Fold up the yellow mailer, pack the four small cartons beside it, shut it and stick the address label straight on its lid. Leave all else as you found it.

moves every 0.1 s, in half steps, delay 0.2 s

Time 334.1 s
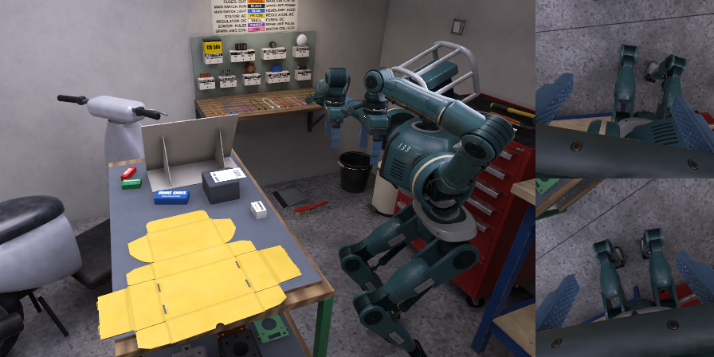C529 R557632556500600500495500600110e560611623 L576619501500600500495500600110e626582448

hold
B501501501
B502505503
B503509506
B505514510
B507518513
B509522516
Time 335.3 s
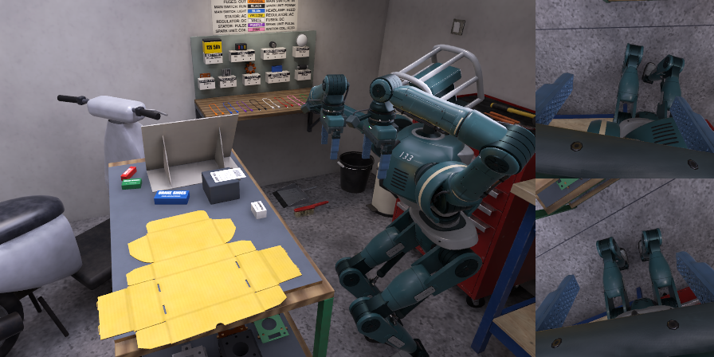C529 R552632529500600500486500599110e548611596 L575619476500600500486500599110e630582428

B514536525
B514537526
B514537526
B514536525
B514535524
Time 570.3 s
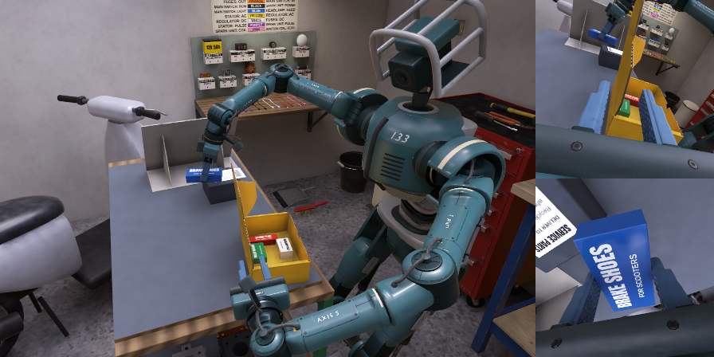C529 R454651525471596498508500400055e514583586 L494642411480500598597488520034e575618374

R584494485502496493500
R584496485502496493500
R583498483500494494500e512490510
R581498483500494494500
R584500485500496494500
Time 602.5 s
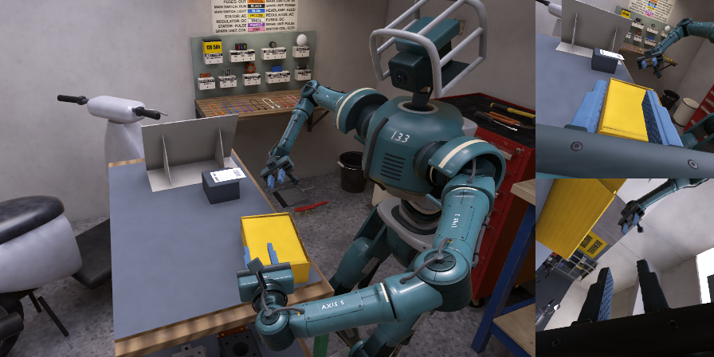C529 R508652517490494401577436496029e548607617 L498639420482499598598493518042e578616372

R483506547492512471500
R483510547494512470500
R483510547494512470500
R482512549491512469500
R482514551491512469500
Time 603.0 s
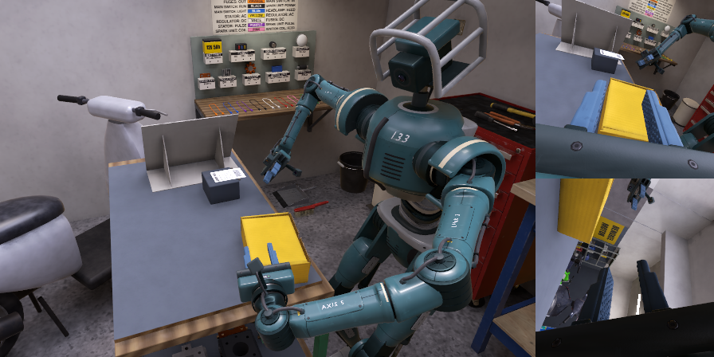C529 R503654530477492403555417493029e551602618 L498639420482499598598493518042e578616372

R480514552494512470500
R480516552494512470500
R479516552493512469500
R475516554494512470500
R474518556494512470500
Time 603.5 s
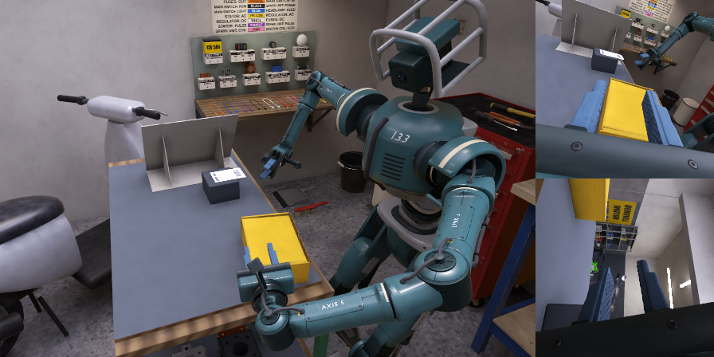C529 R498658544464494407528404495029e552599619 L498639420482499598598493518042e578616372

R467518561493510475500
R459518564495508481500
R452520560496508484500
R450520554497506486500
R460516542497504491500
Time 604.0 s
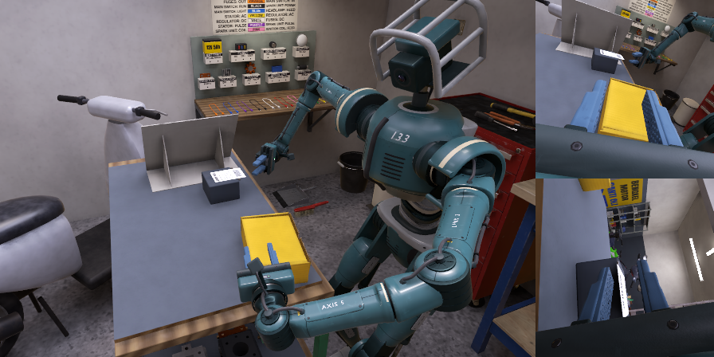C529 R487663561454498411506400499029e551600618 L498639420482499598598493518042e578616372

R470510530497504492500
R484504514
hold
hold
hold
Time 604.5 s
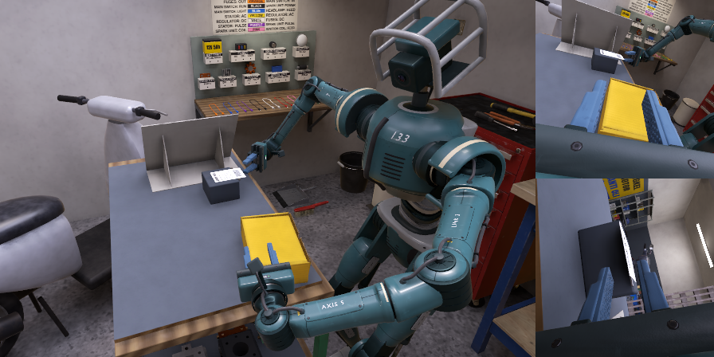C529 R481666568452499412500400501029e550604618 L498639420482499598598493518042e578616372

hold
R497500492500500500486
R492500484
R489500474
R487500469
R484498468
R485498469
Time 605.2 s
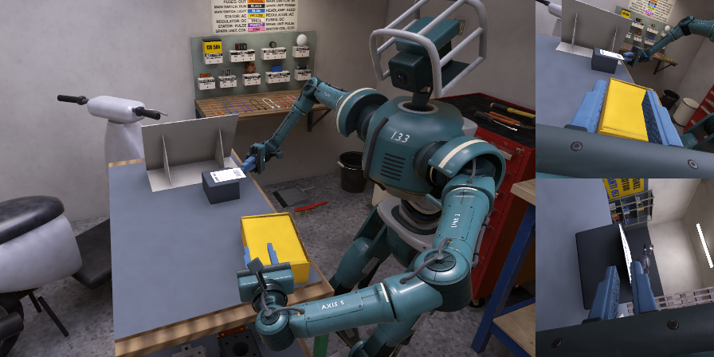C529 R478666563452499412500400501015e549605618 L498639420482499598598493518042e578616372

R489500474
R492500484
hold
R499500498
hold
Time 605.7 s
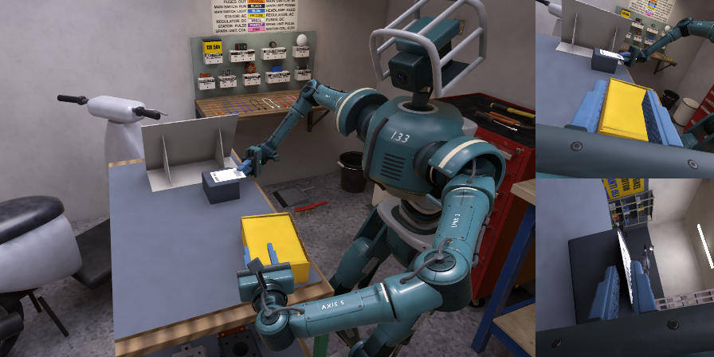C529 R475665557452499412500400501015e548607617 L498639420482499598598493517042e578616372

hold
R499498498500500500486
R499496498
hold
hold
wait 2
